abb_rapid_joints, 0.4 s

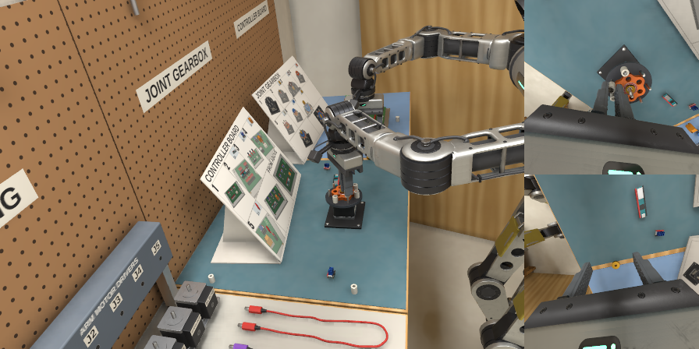R joints 91 44 -89 96 -90 92 145, 471 -200 133, 0 0 -100, 100 -5 0, 73. L joints 88 21 -88 79 88 -91 -93, 507 79 115, 0 0 -100, 50 -87 0, 12. Torso joints 439. Base. Camera 388 990 728, 30 -81 -50, -95 -25 -18
T_ROB_R: MoveAbsJ [90.6,43.9,-88.8,96.1,-89.6,91.6,145.1], vmax, fine, tool0;
T_ROB_R: g_MoveTo 73.0;
T_ROB_L: MoveAbsJ [87.6,21.3,-87.8,78.6,87.7,-90.6,-92.7], vmax, fine, tool0;
T_ROB_L: g_MoveTo 12.4;
Set_torso [439.3];
Set_base [0.0,0.0,0.0];

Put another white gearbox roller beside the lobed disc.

T_ROB_R: MoveAbsJ [90.9,43.9,-88.7,96.0,-89.4,91.9,145.0], vmax, fine, tool0;
T_ROB_L: MoveAbsJ [86.8,21.2,-90.1,78.3,87.3,-87.9,-92.8], vmax, fine, tool0;
T_ROB_L: g_MoveTo 0.5;
Set_torso [436.5];
Set_base [0.0,-0.1,0.0];
